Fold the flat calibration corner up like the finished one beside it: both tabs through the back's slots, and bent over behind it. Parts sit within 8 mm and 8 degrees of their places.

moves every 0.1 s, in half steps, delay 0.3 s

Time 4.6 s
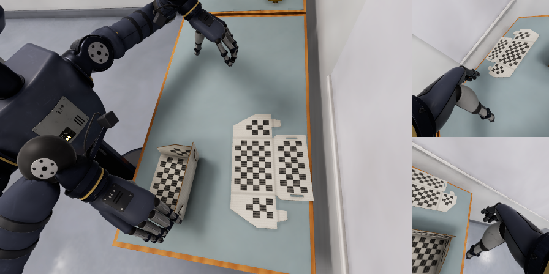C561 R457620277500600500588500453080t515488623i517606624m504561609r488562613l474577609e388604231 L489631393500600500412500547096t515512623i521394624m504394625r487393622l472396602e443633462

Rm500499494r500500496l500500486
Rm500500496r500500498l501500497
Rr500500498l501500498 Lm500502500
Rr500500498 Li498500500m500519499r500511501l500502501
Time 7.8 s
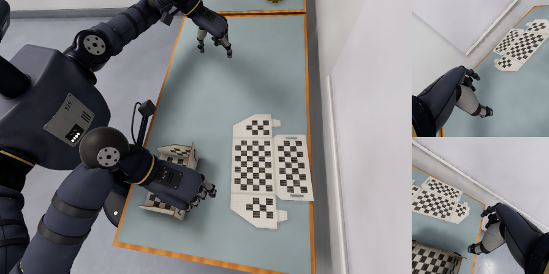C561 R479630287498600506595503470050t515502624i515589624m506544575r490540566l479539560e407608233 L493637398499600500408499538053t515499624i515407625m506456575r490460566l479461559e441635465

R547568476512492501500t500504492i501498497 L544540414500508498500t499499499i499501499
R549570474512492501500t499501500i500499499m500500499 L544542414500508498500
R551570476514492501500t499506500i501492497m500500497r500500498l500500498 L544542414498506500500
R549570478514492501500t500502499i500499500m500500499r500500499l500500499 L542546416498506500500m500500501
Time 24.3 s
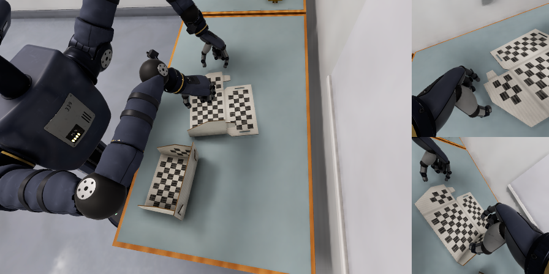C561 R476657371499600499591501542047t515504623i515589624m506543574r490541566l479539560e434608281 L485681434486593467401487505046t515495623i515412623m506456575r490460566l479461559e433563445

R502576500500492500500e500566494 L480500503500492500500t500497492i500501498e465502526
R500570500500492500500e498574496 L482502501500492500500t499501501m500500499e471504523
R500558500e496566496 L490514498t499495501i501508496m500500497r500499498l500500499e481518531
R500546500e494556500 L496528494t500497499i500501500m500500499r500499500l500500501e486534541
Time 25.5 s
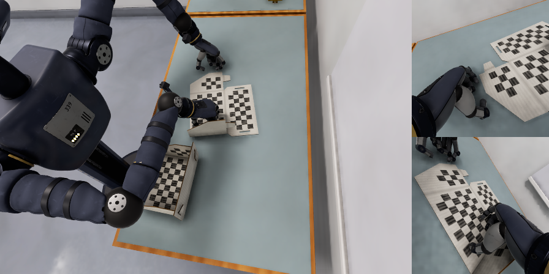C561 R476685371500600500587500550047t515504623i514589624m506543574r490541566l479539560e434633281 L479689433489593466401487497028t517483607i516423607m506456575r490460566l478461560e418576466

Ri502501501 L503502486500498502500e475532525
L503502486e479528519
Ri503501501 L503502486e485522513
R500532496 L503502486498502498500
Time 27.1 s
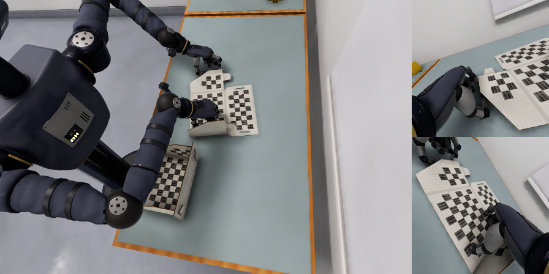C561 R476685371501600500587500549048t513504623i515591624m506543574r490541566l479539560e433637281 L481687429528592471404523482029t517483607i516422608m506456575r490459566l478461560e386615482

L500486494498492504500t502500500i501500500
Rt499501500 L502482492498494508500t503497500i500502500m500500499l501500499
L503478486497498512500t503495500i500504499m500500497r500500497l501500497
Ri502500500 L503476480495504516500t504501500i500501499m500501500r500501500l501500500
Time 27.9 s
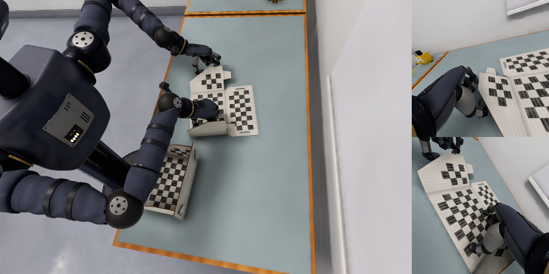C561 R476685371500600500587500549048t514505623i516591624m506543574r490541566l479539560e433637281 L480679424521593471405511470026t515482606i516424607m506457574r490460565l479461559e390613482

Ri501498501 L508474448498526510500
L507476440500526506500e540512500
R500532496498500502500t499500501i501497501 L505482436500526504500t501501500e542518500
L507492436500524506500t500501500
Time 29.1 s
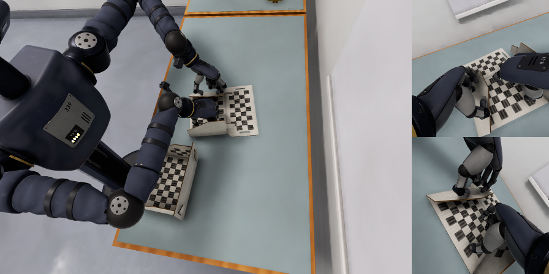C561 R476685371500600500587500549048t514504624i515590624m506543574r490541566l479539560e433637281 L480679390492594466400492502028t517483607i516424607m506456574r490460566l479461560e422619477

L502528494500496502500i499499500
L504518496
Ri501497501 L504512498
Rt500502500 Li499498502
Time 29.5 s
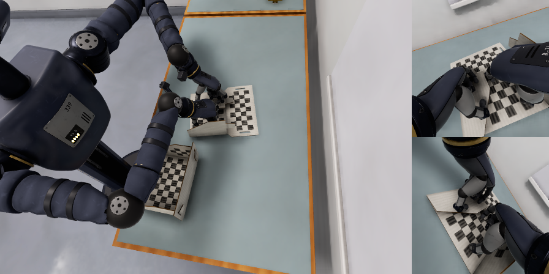C561 R476685371500600500587500549048t513504623i515590624m506543574r490541566l479539560e433637281 L480686387491594466401490498028t516483607i516423607m506456574r490460566l479461560e427622475

hold
Ri501496501
Rt500501501 Li499497502
hold
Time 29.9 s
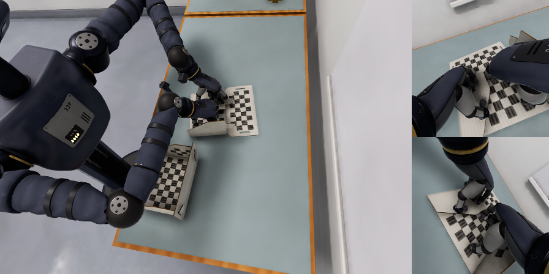C561 R476685371500600500587500550047t513504623i515591624m506543574r490541566l479539560e433637281 L481687387492594466400491497028t516483607i516424606m506456574r490460566l479461560e427622475

Ri501495501 Li499497503
Li499496503
hold
L502504500
L502492504500502502500
L504476510500504502500i499496502
Ri501495500 L503460518500506500500
Rt500502500 L501452528500508496500
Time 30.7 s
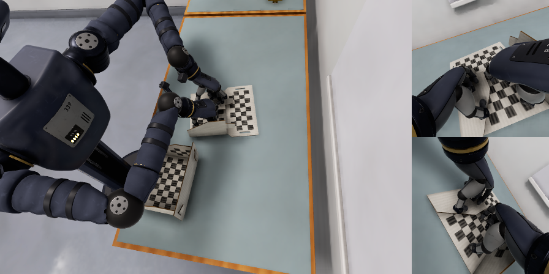C561 R476685371500600500587500550048t513504624i515590624m506543574r490541566l479539560e433637281 L480686387492594466400491498029t516483607i516422609m506456574r490460566l479461560e427622475

L500452536500506494500i500501500
L502458542500506494500
L502466546498510494500i500502499
L502476548498514496500i500502498
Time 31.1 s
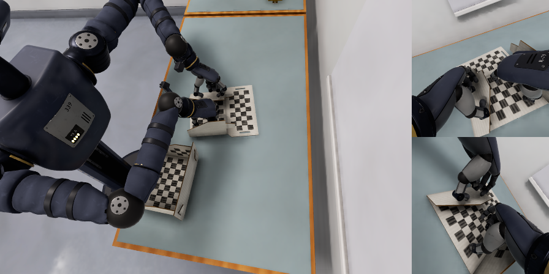C561 R476685371500600500587500550048t513503624i515589624m506543574r490541566l479539560e433637281 L480676393493594466400493502030t516483607i515420609m506456574r490460566l479461560e418617479

L502490544500518496500e452488508
Rt500503501 L504498540500524496500i500501499
L507500534498526498500
Rt500504501 L507502532500528498500
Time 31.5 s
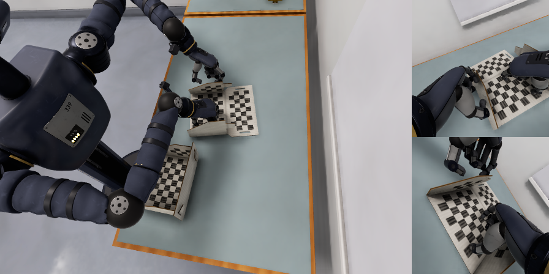C561 R476685371500600500587500550048t513504623i515590624m506543574r490541566l479539560e433637281 L480670403493594467401497512029t516483607i516423608m506456574r490460566l479461560e405613481

Ri502495501 L507504528500528498500
L505506526500528498500
L505506524500528500500
Rt500504500 L505504520500524500500
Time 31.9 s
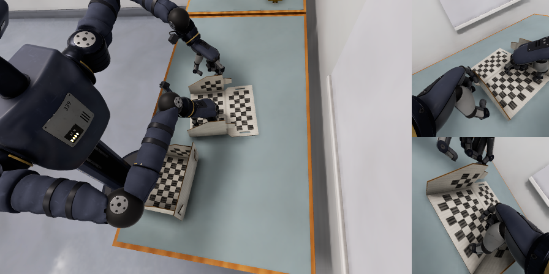C561 R476685371499600500587501550048t513504624i515590624m506543574r490541566l479539560e433636281 L480670410489594468405500532029t516483607i516423607m506456574r490460566l479461560e401611482

Ri501494501 L506504510
L504504504500504500500
Rt500505500 L504502500
hold
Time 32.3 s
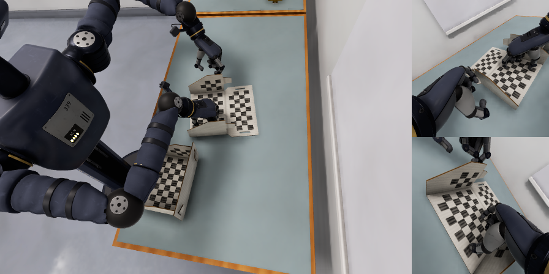C561 R476685371500600500587500549048t513504624i515590624m506543574r490541566l479539560e433636281 L480670414485594470412500547029t516483607i516423607m506456574r490460566l479461560e401612482

Rt500506500
hold
L506506500
Rt501506500 L508506500
hold
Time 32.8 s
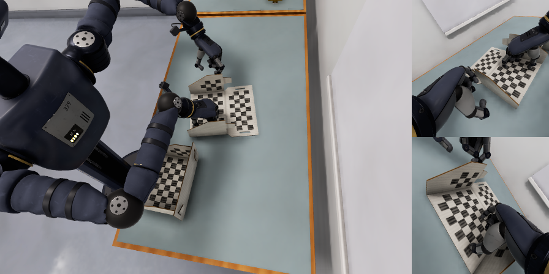C561 R476685371500600500587500550047t513504623i515590624m506543574r490541566l479539560e433636281 L480670414484594470412500547029t516483607i516423607m506456574r490460566l479461560e401612482

Rt501507500
Ri501493500
Lt500502501i500498501
Rt501508500i501492500 L518500507502508500500t499507509i499490513
L537494514502518500500t499511515i499488516
L557490519504528498500t500509513
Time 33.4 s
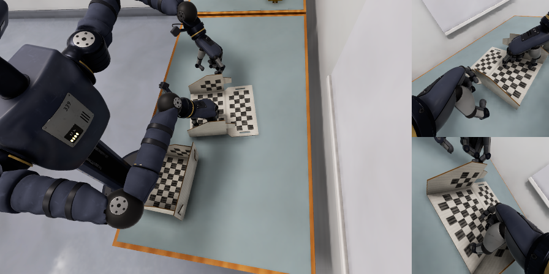C561 R476685371500600500587500550047t514505623i515591624m506543574r490541566l479539560e433636281 L481671414484594470412500547029t516483607i516423607m506456574r490460566l479461560e401613482

Rt501508501 L567488519504534496500
Rt502509501i502491501 L569488513504536496500
Ri502490501 L568492505506538496500
L562500491506538496500t499501501
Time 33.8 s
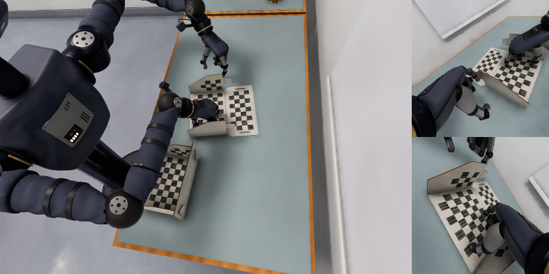C561 R476685371500600500587500550047t513505623i515591624m506543574r490541566l479539560e433636281 L489669417482595475420500560046t515494621i515410623m506456574r490460566l479461560e412616480

Rt501510500 L557506476506536494500
Rt501510500 L554510462506536494500
L548516450506536494500
L547520442506536492500
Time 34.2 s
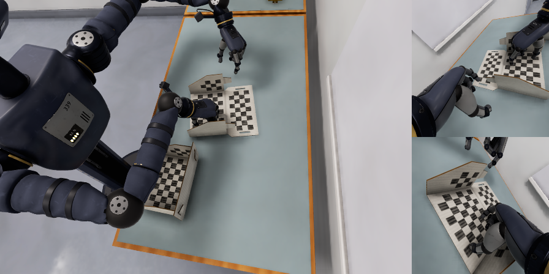C561 R476685371500600500587500550047t514504624i515590624m506543574r490541566l479539560e433636281 L502667417479596484440500580047t515495623i515410624m506456574r490460566l479461560e430620474

L547522438504536492500
Ri501490501 L549522436504536494500
L547522438506536494500
L545522438506536492500e567504425
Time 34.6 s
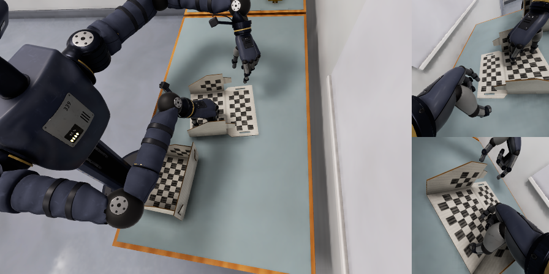C561 R476685371500600500587500550047t514504623i515590624m506543574r490541566l479539560e433636281 L512670406481598494465499594047t515495623i515410624m506456574r490460566l479461560e446624462

Rt501511500 L545522440506536492500
L543526440506536492500
Ri501489500 L541536440506536494500
L530542457504526496500
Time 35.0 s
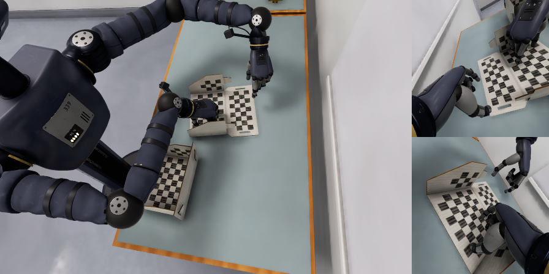C561 R476685371500600500587500550047t514504623i515590624m506543574r490541566l479539560e433637281 L521674392485599503492496600047t515495623i515410624m506456574r490460566l479461560e461626446

L513544481
L502536500500502498500
Rt501511500 L500522504
L500512502
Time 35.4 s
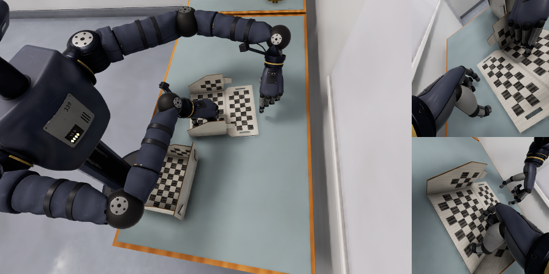C561 R476685371500600500587500550047t514505623i515590624m506543574r490541566l479539560e433637281 L528681381490599509513492599047t515495623i515410624m506456574r490460566l479461560e468629431

L498508500
L494506500
L492506502
L490504502i500500501
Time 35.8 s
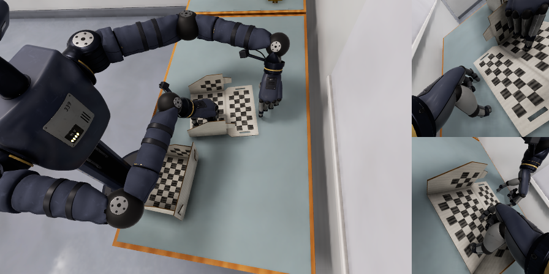C561 R476685371500600500587500550047t513505623i515590624m506543574r490541566l479539560e433637281 L527685382491599509514492599047t515495623i515410624m506456574r490460566l479461560e468630432

Ri502489501 L490506502
L492506502
L496506500i501501500
L498504502494502504500
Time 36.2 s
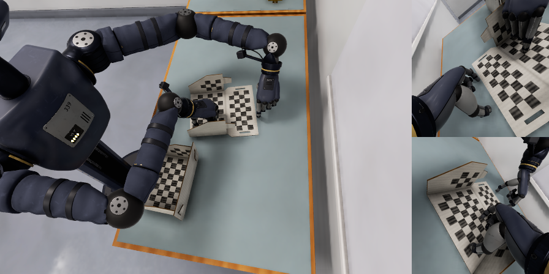C561 R476685371500600500587500550047t513505623i515590624m506543574r490541566l479539560e433637281 L525685382491599509513492599047t515495623i514410624m506456574r490460566l479461560e466630435

Ri501489500 L500502504484502505500i503500500
L500498506476502505500i504500500
L500494506474502505500
Ri501489500 L498494504474500505500i504499501e496508510
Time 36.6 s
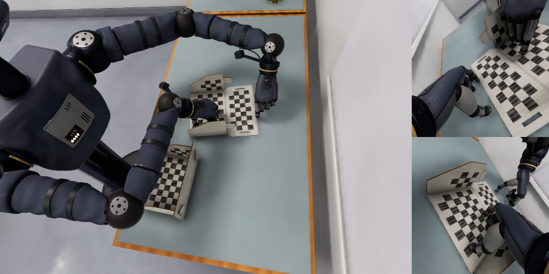C561 R476685371500600500587500550047t514504623i515589624m506543574r490541566l479539560e433637281 L524685382490599503513498599047t515495623i513412624m506456574r490460566l479461560e465631437

L496494502476500507500
L496498502484498509500i504499501
L496500502493494512500i504498500
L494502500499490514500
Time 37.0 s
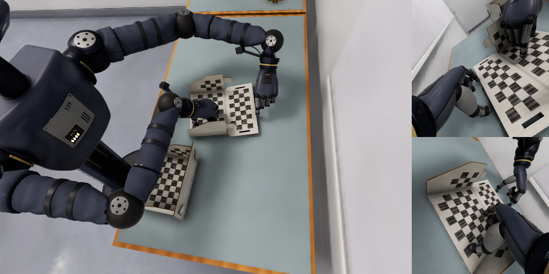C561 R476685371500600500587500550047t514504623i515589624m506543574r490541566l479539560e433637281 L524683382488598485511517598046t515495623i514412624m506456574r490460566l479461560e464633439

Ri501489501 L494502500499490514500i504498500
L492498500497492514500i504498500
L490490500493492518500i505498500
L494484500499488520500t499500500
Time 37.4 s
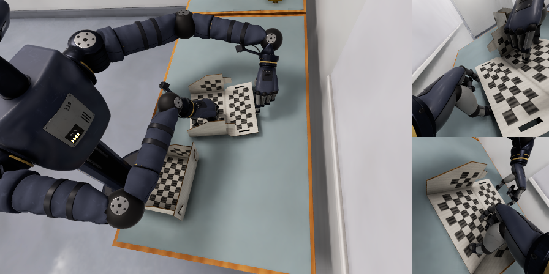C561 R476685371500600500587500550047t514504623i515589624m506543574r490541566l479539560e433637281 L523683382482596481503520598047t515495623i514412624m506456574r490460566l479461560e463634440

L498482498511484521500
L494478494517486517500
Ri501491501 L486474493518490509500t504501500
L476472493518502505500
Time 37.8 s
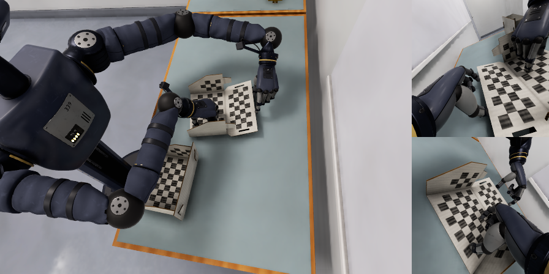C561 R476685371500600500587500550046t514505623i515588624m506543574r490541566l479539560e433637281 L522680382472594478491520598047t511495623i517410624m506456574r490460566l479461560e463633440

Ri501491500 L470472495516512503500t507500500i499500500
L466476495512518503500t507500500i498501500
L466480499508518502500t506500500
Ri501491500 L474484499504516502500t505500500i499501500
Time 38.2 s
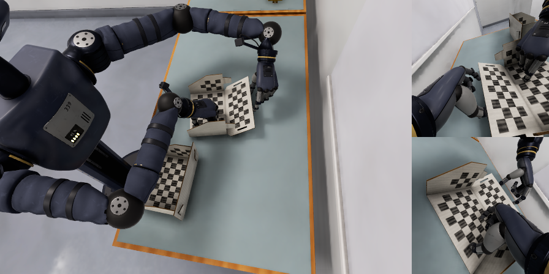C561 R476685371501600500587499550046t513505623i515588625m506543574r490541566l479539560e433637281 L518674382467594490487507599048t510496623i518409624m506456574r490460566l479461560e463629442

L482490499500514502500t504500500i499502501e500486502
L486494499500510502500t503500500e498490504
L488494501500506500500t501500500
L492498502t498500500
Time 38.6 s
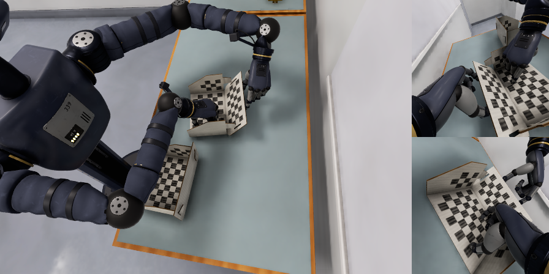C561 R476685371500600500587500550046t514505623i515589624m506543574r490541566l479539560e433637281 L512669381466594498499502600048t516496623i515409624m506456574r490460566l479461560e462626443

L496502502i502503500
Ri501491501
hold
Li502503500
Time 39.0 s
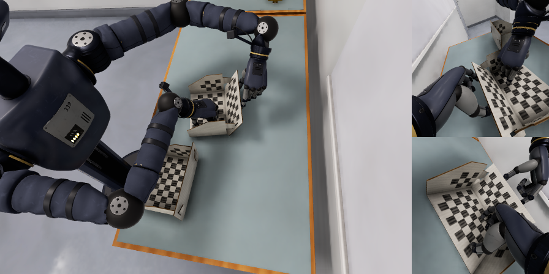C561 R476685371500600500587500550046t514505623i515589624m506543574r490541566l479539560e433637281 L509667381466594498502503600048t517496623i514409624m506456574r490460566l479461560e462626445

L494500500
L484496499502502502500i502503501
Ri502492500 L476492501
L470492501502502500500
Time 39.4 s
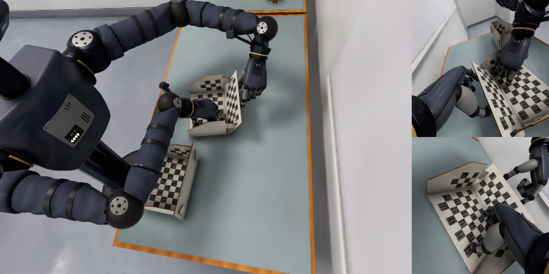C561 R476685371500600500587500550046t514506623i515589624m506543574r490541566l479539560e433637281 L509667381466594498502502600047t516496623i515410624m506456574r490460566l479461560e461626445

L470492501502502500500
L472494501
Rt501510500i501492501 L474496499502500500500
L476498499
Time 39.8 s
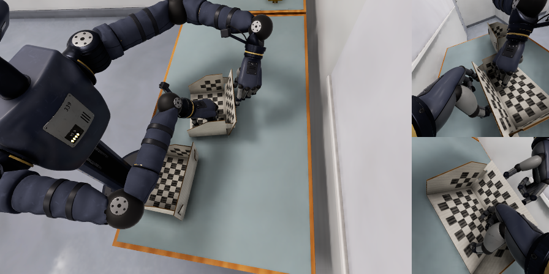C561 R476685371500600500587500550046t514506623i515589624m506543574r490541566l479539560e433637281 L503665381466594500503501600047t516496623i515412624m506456574r490460566l479461560e458625450

L480498499502502502500
L480500499502502502500t498500501i502500500
L486502501t500500501i503500500
hold
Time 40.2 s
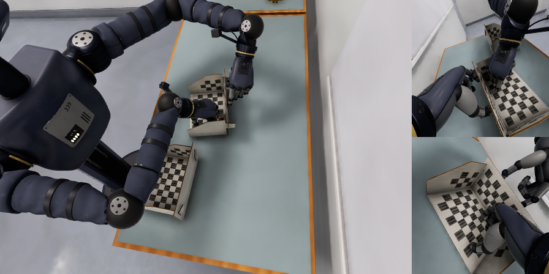C561 R476685371500600500587500550046t514505623i515589624m506543574r490541566l479539560e433637281 L497664381467594501502500600047t515496623i514412624m506456574r490460566l479461560e456624453

L508506504498502502500i505500500
L529508513498500502500i506500500
Ri500493500 L535512534500492502500t501500499
L526514555502482502500i500499500
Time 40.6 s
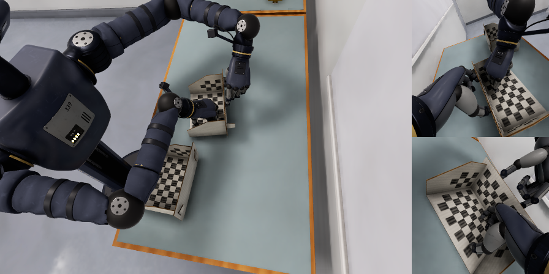C561 R476685371500600500587500550046t514505623i515589624m506543574r490541566l479539560e433637281 L496664381467594502501499600047t513496624i512411624m506456574r490460566l479461560e455624454

L512510551502484500500i498499500
L505504524500492500500i497499500
Ri501492501 Li498500500
hold
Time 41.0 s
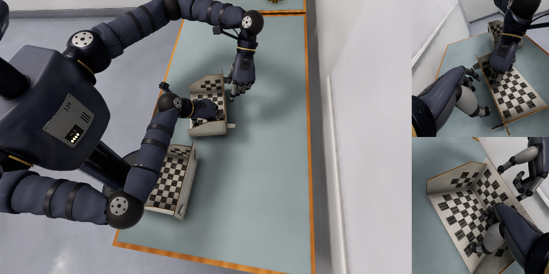C561 R476685371500600500587500550045t514506623i515589624m506543574r490541566l479539560e433637281 L501665390466594499493498600047t515495623i517411624m506456574r490460566l479461560e452625457

hold
hold
hold
L506504502
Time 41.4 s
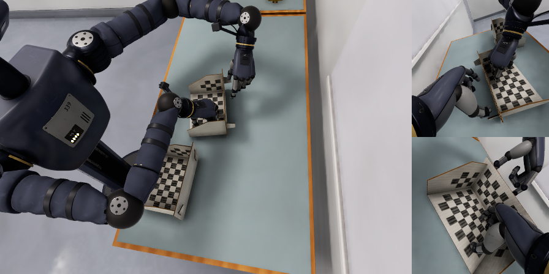C561 R476685371500600500587500550045t514506623i515589624m506543574r490541566l479539560e433637281 L501665391466594498491499600047t515495623i515411624m506456574r490460566l479461560e452625457

hold
hold
hold
Lt500503501i500496500m500500502
Lt500514499i501484496m499496512r500501506l500501503
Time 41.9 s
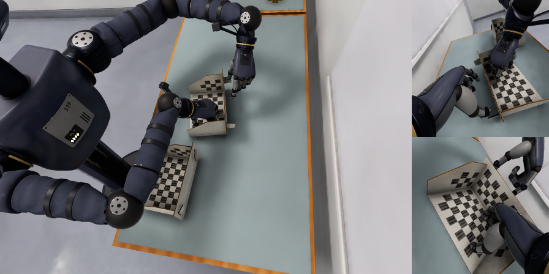C561 R476685371500600500587500550045t513506623i515589624m506543574r490541566l479539560e433637281 L501665391466594498491499600047t515495623i515411624m506456574r490460566l479461560e452625457

Lt500528494i504471490m498469536r498486534l500500519
Lt501531488i505469487m498436537r495448548l496473543
Ri502491500 Lt499526486i505479490m499423519r496414530l490432534
Lt498514489i503487491m500446499r499429506l489421506
Lt500505494i501494495r502463491l494442481
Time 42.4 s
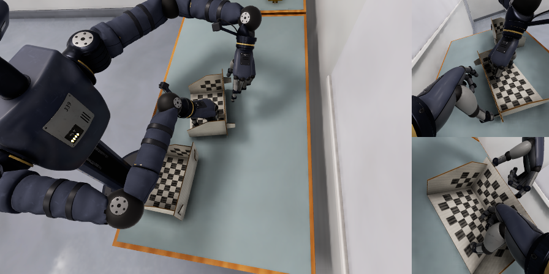C561 R476685371500600500587500550045t513506623i515589624m506543574r490541566l479539560e433637281 L501666391466594498491499600096t515522618i518383615m504428611r488446602l479459583e452625457

Ri501491501 Lt501502497m500490495r502486492l501478486
Ll502493493
L504516504r500495497l501497497e496496504
L504532510500498500500l499497496
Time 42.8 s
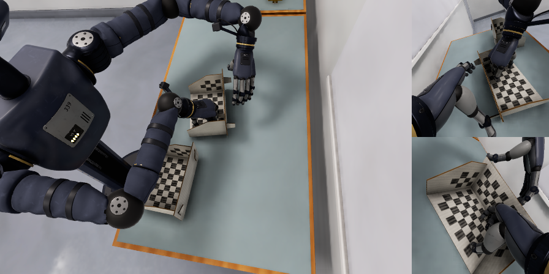C561 R476685371500600500587500550045t514506623i515589624m506543574r490541566l479539560e433637281 L501666391466594498491499600096t515536607i521371607m504373610r487374607l469379587e452625457

L504544508
L502550498500498502500
L505538484
L507516470
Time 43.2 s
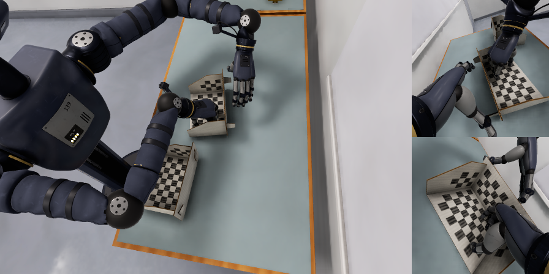C561 R476685371500600500587500550045t514506623i515589624m506543574r490541566l479539560e433637281 L501671392466594498490499599096t515536607i521370607m504370608r488369604l470377585e451625458

L506504464
L504504464
L499504468t499500500
L495504474500498500500
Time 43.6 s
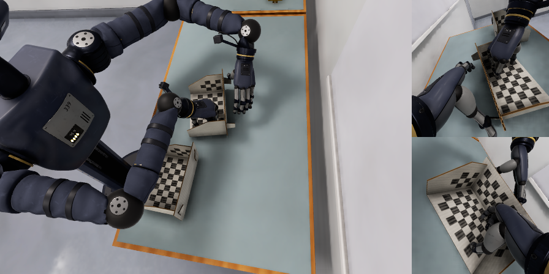C561 R476685371500600500587500550045t514506623i515589624m506543574r490541566l479539560e433637281 L501675387466594498490498599096t516536606i521370607m504370608r487369604l470377586e453627455

L491504484500494500500
L490504492498490500500
L498502498
L508502500t503500500
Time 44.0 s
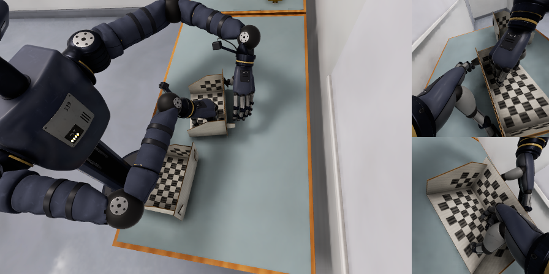C561 R476685371500600500587500550045t514506623i515589624m506543574r490541566l479539560e433637281 L499675381466594498488498599096t514536606i521370607m504370608r487369604l470377586e454627454

L520504503500500500500
L528504503500504500500t504500500
L528502499500506500500
Ri501491500 L524502495500508500500e521494477
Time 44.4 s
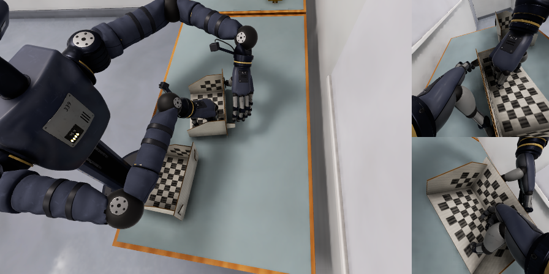C561 R476685371500600500587500550045t514506623i515589624m506543574r490541566l479539560e433637281 L500675381466594496486499599096t514536606i521370607m504370608r487369604l470377586e454627455

L521504483500506500500t499500500
L515504471500504500500
L506504464500504500500
L498504464500506500500
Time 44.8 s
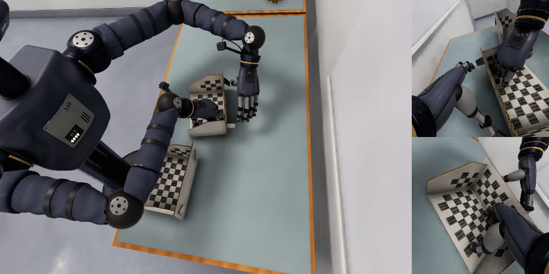C561 R476685371500600500587500550045t514506623i515589624m506543574r490541566l479539560e433637281 L505675379466594498491499600096t516537606i521370607m504370608r487369604l470377586e458627450

L491506474500510500500
L488504489500516500500
L492504506500514502500
L499502516
